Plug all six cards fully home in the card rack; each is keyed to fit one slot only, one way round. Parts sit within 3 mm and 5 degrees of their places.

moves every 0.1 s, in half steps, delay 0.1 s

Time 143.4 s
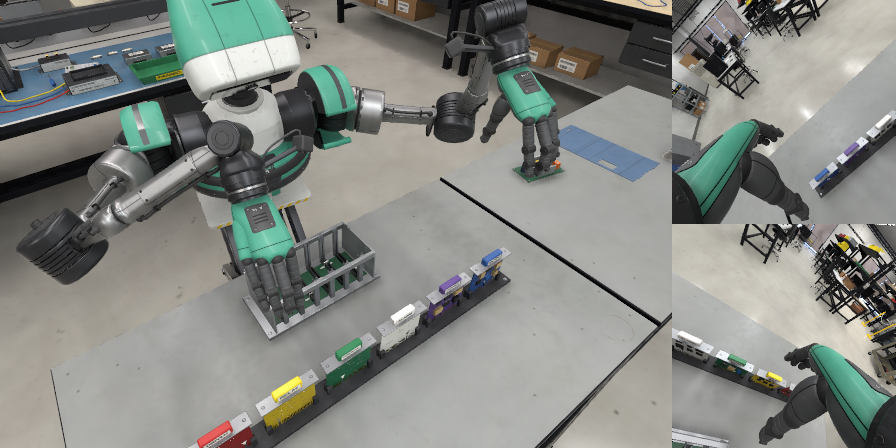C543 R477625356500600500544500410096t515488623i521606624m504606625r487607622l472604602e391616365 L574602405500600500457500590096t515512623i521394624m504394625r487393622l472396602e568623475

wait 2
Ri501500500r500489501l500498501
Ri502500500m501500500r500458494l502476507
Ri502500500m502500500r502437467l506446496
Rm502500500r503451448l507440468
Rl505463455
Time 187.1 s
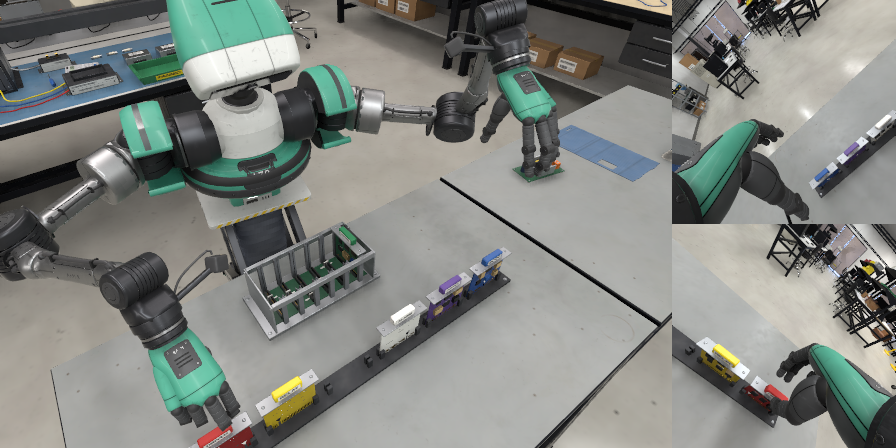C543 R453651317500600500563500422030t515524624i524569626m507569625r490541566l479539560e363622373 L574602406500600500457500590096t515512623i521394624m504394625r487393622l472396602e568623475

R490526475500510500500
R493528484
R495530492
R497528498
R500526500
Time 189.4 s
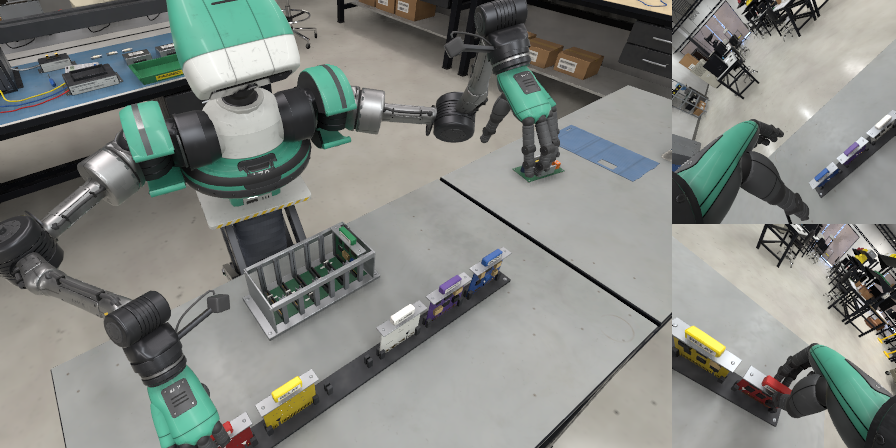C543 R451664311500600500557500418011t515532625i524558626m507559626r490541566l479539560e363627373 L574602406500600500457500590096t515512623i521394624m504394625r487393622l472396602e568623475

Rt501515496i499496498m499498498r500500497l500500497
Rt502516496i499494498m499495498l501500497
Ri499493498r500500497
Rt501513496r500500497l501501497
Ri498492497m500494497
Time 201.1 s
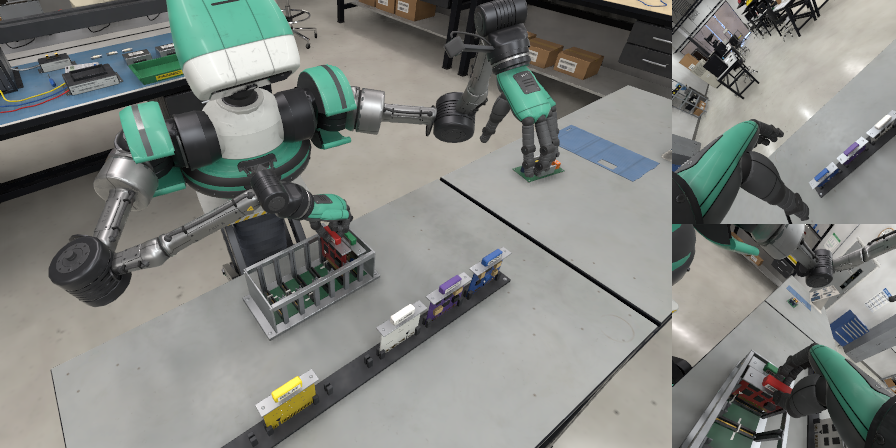C543 R495657412513599505583486554009t515535624i524559626m507560626r490543556l478541551e394632366 L574602406500600500457500590096t515512623i521394624m504394625r487393622l472396602e568623475

R499516502
R499518502
R499518502
R500514500
hold
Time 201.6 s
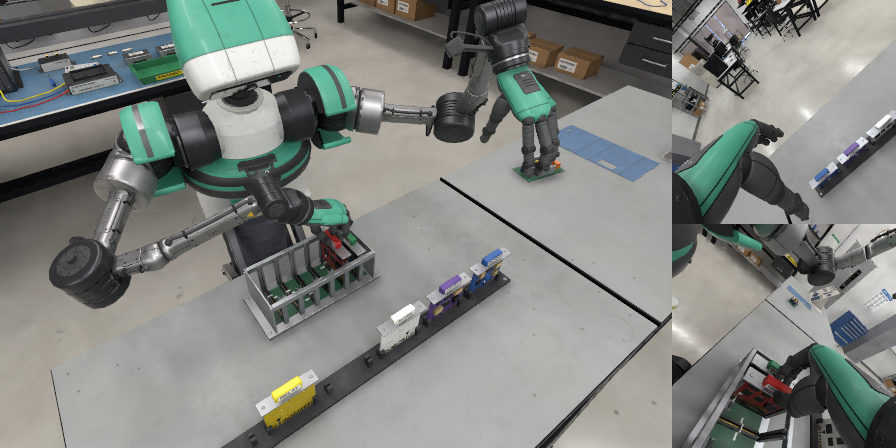C543 R495660412514599505583486554009t515535624i524559626m507560626r490543556l478541551e393634366 L574602406500600500457500590096t515512623i521394624m504394625r487393622l472396602e568623475

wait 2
Rt503521492i497488495m499488494r500500501l500500501
Rt505532485i496482492m499483491
Rt506534483i496481492m499482490
Rr500500499
R499504502l500500499
R499506502
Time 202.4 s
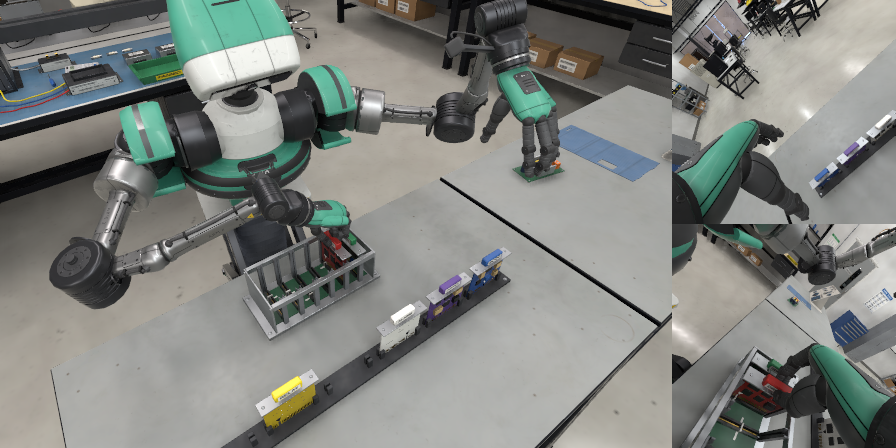C543 R495660412514599505583486554008t515536624i523558626m511559625r490543556l478541552e393634366 L574602405500600500457500590096t515512623i521394624m504394625r487393622l472396602e568623475

R499508502
R499510502
R499512502
R499512502
R499512502m495481490
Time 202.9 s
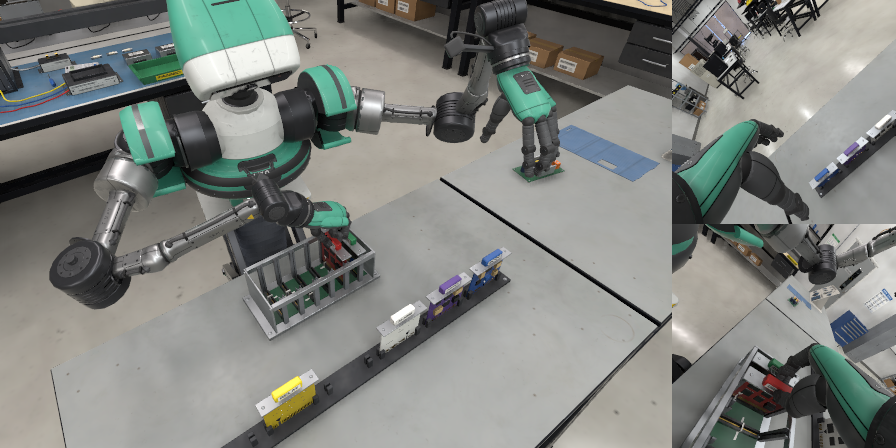C543 R495661412514599505583486554007t515536624i523559626m510559625r490542556l478541551e393635366 L574602406500600500457500590096t515512623i521394624m504394625r487393622l472396602e568623475

R499514502
R500514500
R501514498m505482491
R501516498
R503518499
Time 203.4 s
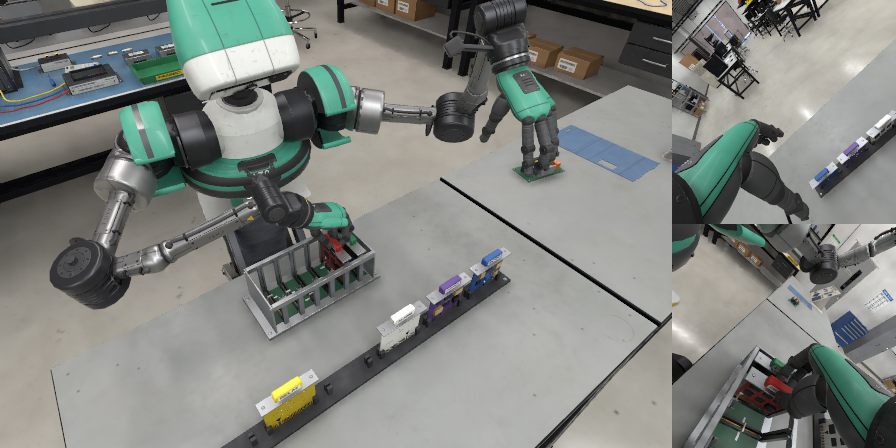C543 R495662413514599505583485554008t512536624i522558625m499559625r490542556l478541551e393635367 L573602406500600500457500590096t515512623i521394624m504394625r487393622l472396602e568623475

R503520499
R503518499
R503518499
R500520500
Rt507534483m505484492
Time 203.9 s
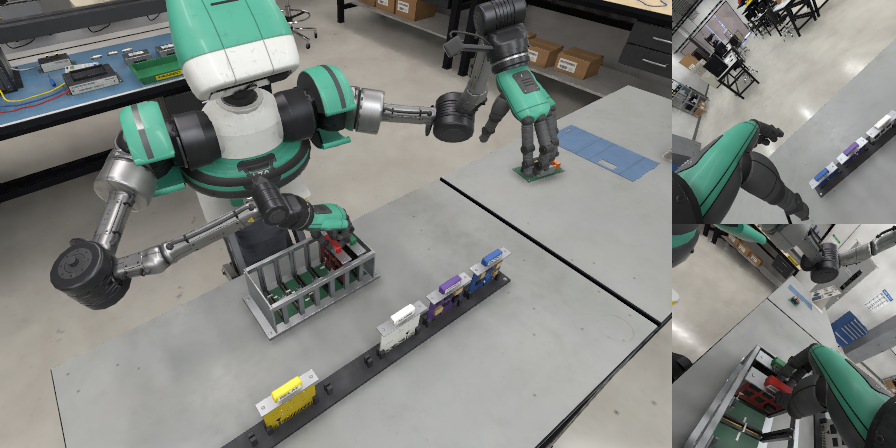C543 R495663413514599505583485554008t512536624i522558625m500559625r490542556l478541551e393636367 L573602406500600500457500590096t515512623i521394624m504394625r487393622l472396602e568623475

R503520499
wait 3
R502518501
R502514501
R502510501
R502506501
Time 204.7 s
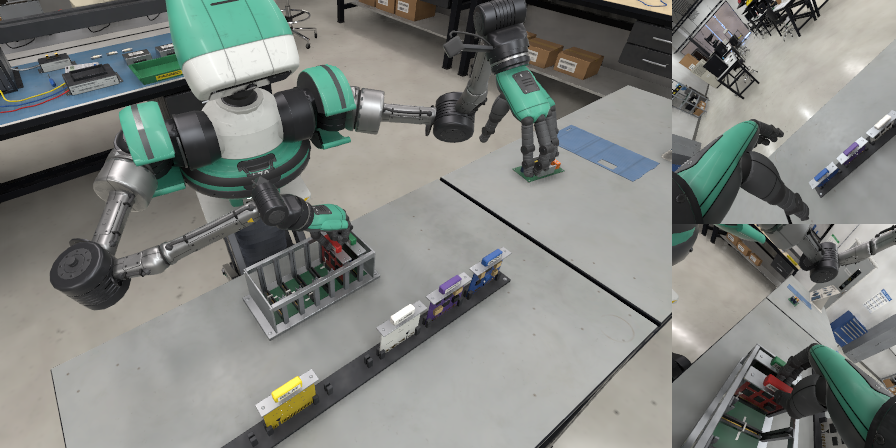C543 R495663412514599505583485554007t514536623i522558626m506559625r490542556l478541551e392636367 L573602406500600500457500590096t515512623i521394624m504394625r487393622l472396602e568623475

R502502501
R501500503
R502498501
R502496501
hold
hold
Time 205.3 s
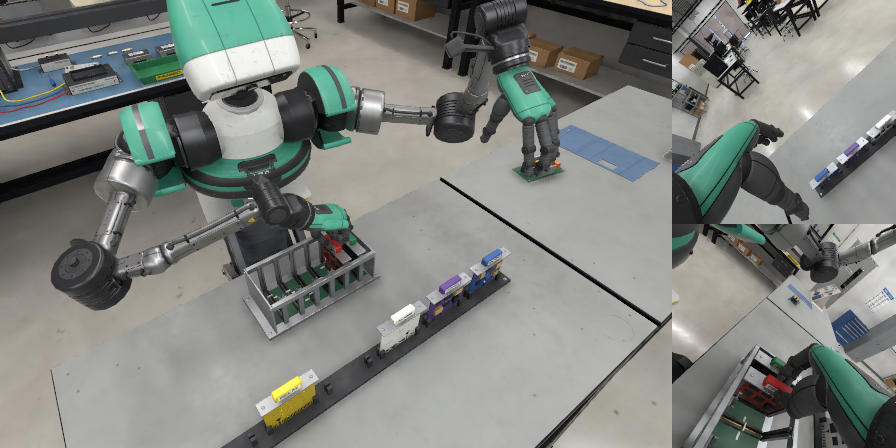C543 R495663412513599505583486554008t514536624i522558626m506559625r490542556l478541551e393636367 L574602405500600500457500590096t515512623i521394624m504394625r487393622l472396602e568623475

Rt502518494i499490497m500491496
Rt500501500i500499500m500499500
Rt500499500i500501500m500501500
Rt500499500i499502500m500502500
Rt500499499i499502499m500502499
Rt500499499i500503499m500503499
Ri500502500m500501500
hold
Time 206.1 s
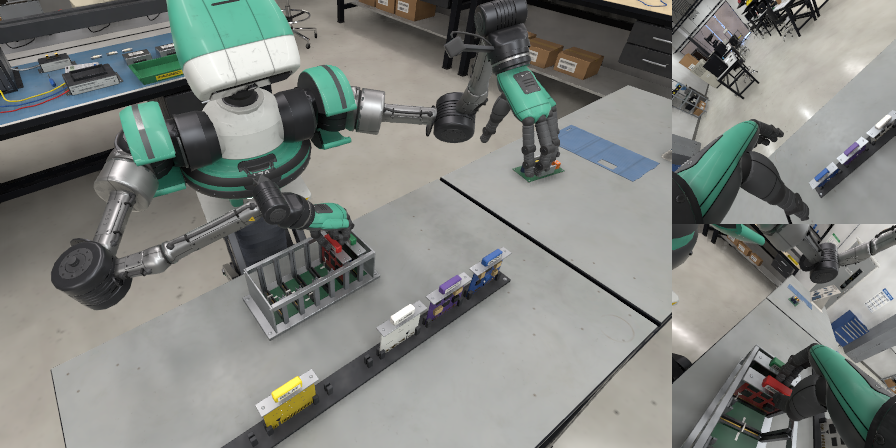C543 R495663412514599505583486554014t514532624i522561625m506562625r490542556l478541551e393636367 L574602406500600500457500590096t515512623i521394624m504394625r487393622l472396602e568623475

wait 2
R498498499t500496500i500504500m500504500r500499502l500499501
R499494502t501495501i501504500r500499504l501499503
R499486502l501498506
R499480502i501501500r500499506
R500474500
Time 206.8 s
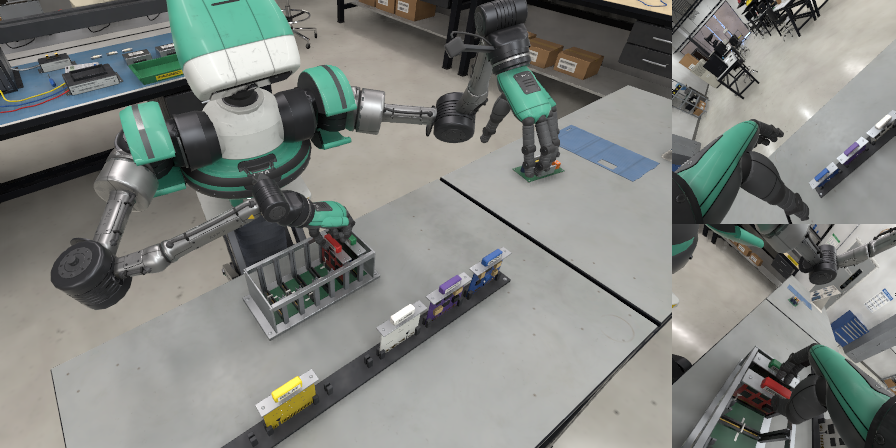C543 R495661413514599505583486554024t515527624i523566626m506566626r490541560l478539555e393635366 L574602406500600500457500590096t515512623i521394624m504394625r487393622l472396602e568623475

R500472500i501500500r500499505l500500502
R499470497r500500502
R499470494500502500500r500500502l500500502
R497472489500504500500
R496478483502508501500
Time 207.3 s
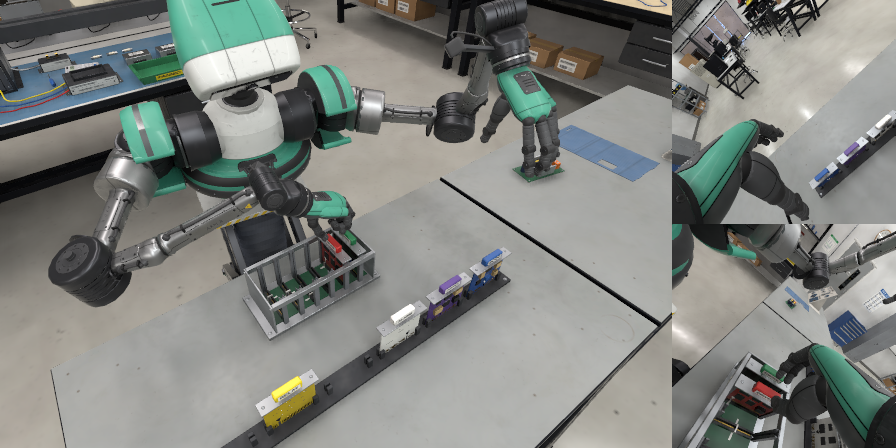C543 R495654412514599505583486554025t515527624i524566626m506566626r490540565l478539558e394632366 L574602406500600500457500590096t515512623i521394624m504394625r487393622l472396602e568623475

R495484474502512501500l501500501e484482499
R494488468501516503500e479484499
R493492463501520503500
R490498459501522503500
R489500453501524503500
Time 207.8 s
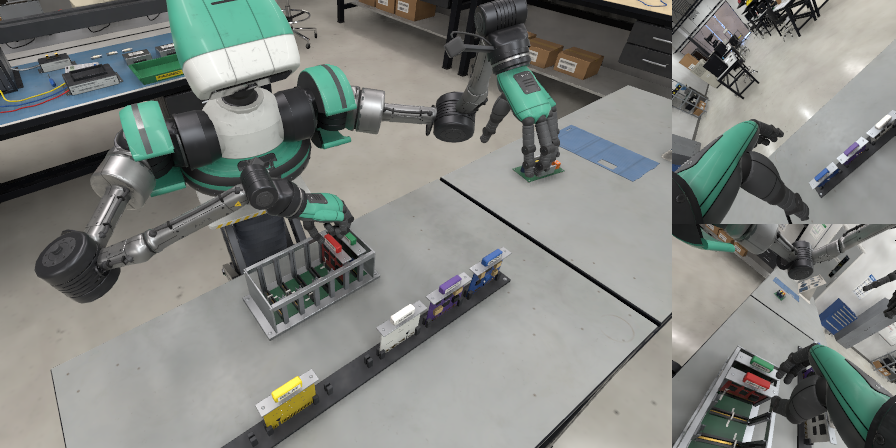C543 R493651404513599504590487542025t515527624i524566626m506566626r490540566l479539560e390629366 L574602406500600500457500590096t515512623i521394624m504394625r487393622l472396602e568623475

R487502449501526503500
R487500445501530503500
R486500442501532503500
R487498440501534503500
R487500438501534503500
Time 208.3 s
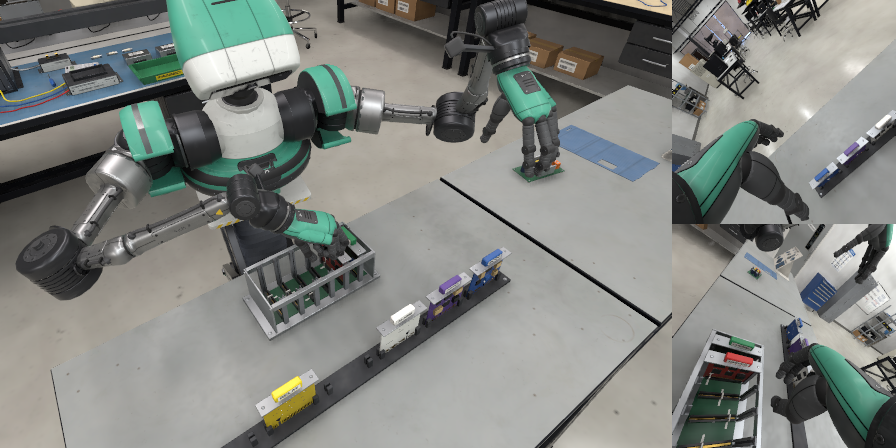C543 R491651392511599503597488521025t515527624i524566626m506566626r490540566l479539560e383628366 L574602406500600500457500590096t515512623i521394624m504394625r487393622l472396602e568623475

R486500435500536504500
R484500434500536504500
R484498434502538504500e482484503
R484498431502538504500
R482498430500538504500
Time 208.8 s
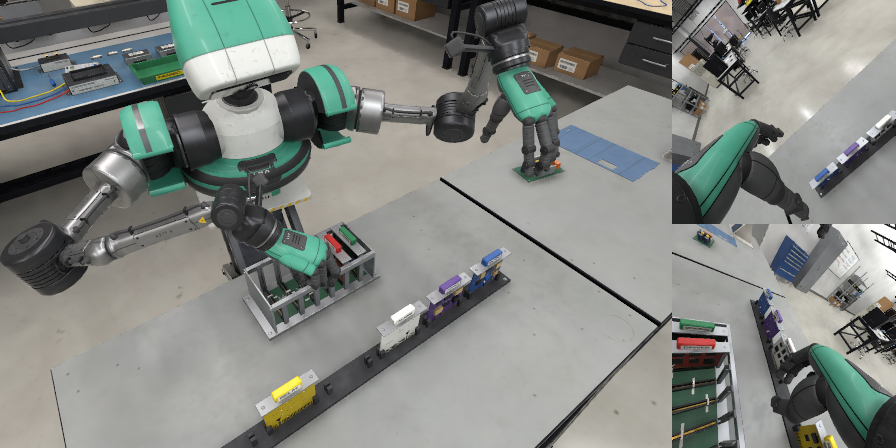C543 R487651376509600501599491489025t515527624i524566626m506566626r490540566l479539560e377626367 L574602406500600500457500590096t515512623i521394624m504394625r487393622l472396602e568623475

R482500430500538504500
R484500431501538503500
R484498434501538503500
R483498436500536504500
R484498438501534506500
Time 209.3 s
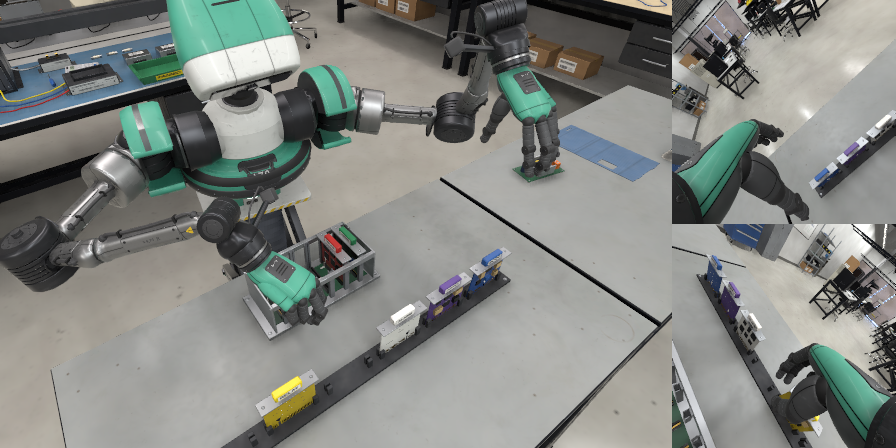C543 R482651356505600500589495454025t515527624i524566626m506566626r490540566l479539560e375624368 L574602406500600500457500590096t515512623i521394624m504394625r487393622l472396602e568623475

R486500439502532504500
R487500440501532503500
R488500443500530504500
R489500446500528504500
R492500453499524502500e511490497
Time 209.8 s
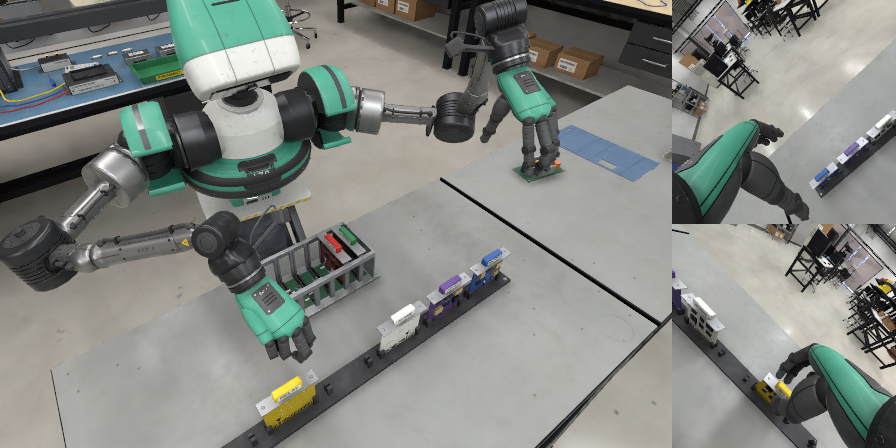C543 R479651342502600500574499433025t515527624i524566626m506566626r490540566l479539560e377623367 L574602405500600500457500590096t515512623i521394624m504394625r487393622l472396602e568623475

R492504460499522502500
R493510465499520502500
R493518470501516503500
R494522475501512503500
R494524482500508500500
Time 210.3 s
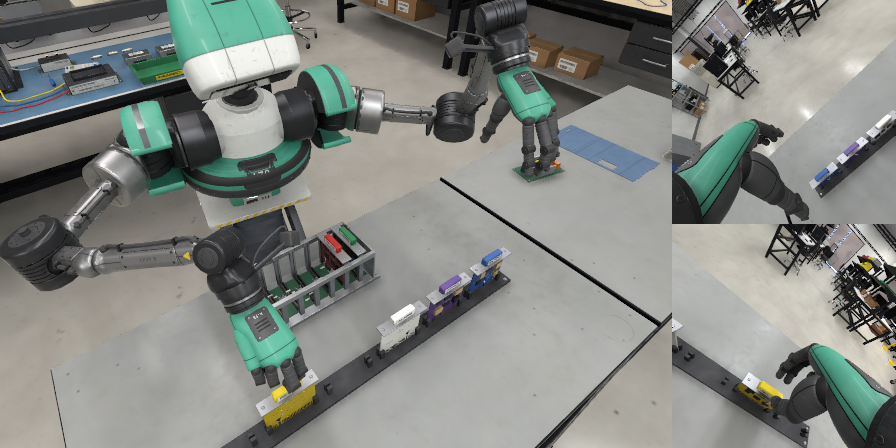C543 R477653331500600500560500420025t515527624i524566626m506566626r490540566l479539560e379622367 L574602406500600500457500590096t515512623i521394624m504394625r487393622l472396602e568623475

R496526491500506500500
R499526494
R501526498
R500528500
R499526502
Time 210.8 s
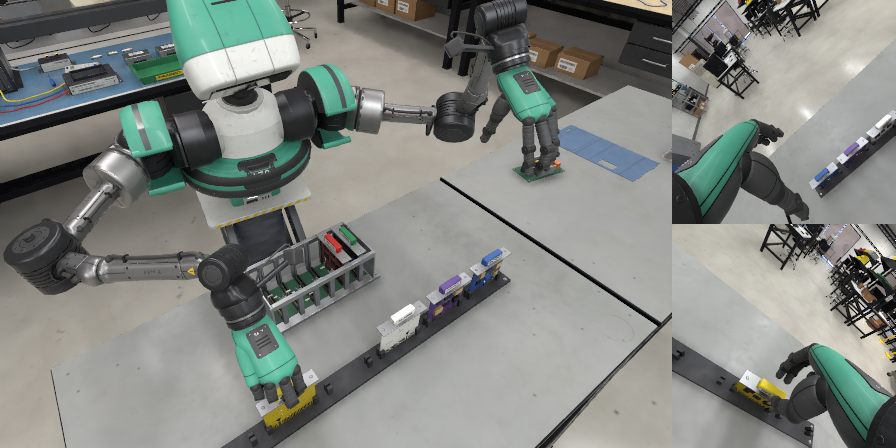C543 R476660329500600501557501418025t515527624i524566626m506566626r490540566l479539560e380624367 L574602406500600500457500590096t515512623i521394624m504394625r487393622l472396602e568623475

R499522502
R500516500
R500510500
hold
hold
